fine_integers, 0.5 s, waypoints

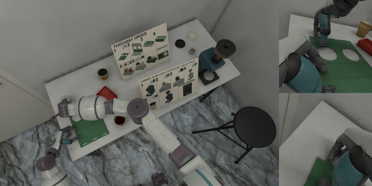R 885 200 782, -9 1 -100, 99 -7 -9, 26, tips 24 26 134, 25 91 135, 8 54 93. L 696 242 798, -4 -75 -66, -100 7 -2, 20, tips 27 -30 153, 25 -87 154, 8 -54 92. Base. Camera 335 -29 2030, 29 -19 -94, -52 -85 1
88519,20030,78225,-22527,-20918,973,2622,2382,2577,13367,2477,9056,13483,842,5421,9278,69563,24247,79753,16460,-17817,7661,1976,2670,-3048,15257,2463,-8696,15438,848,-5433,9168,0,0,0

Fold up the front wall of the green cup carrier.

87543,20073,77876,-22542,-20922,975,2594,2386,2568,13368,2451,8855,13537,765,5421,9274,69359,23996,78209,16543,-17745,7295,2637,2154,-2565,15328,2157,-9037,15497,850,-5435,9182,1,-22,0
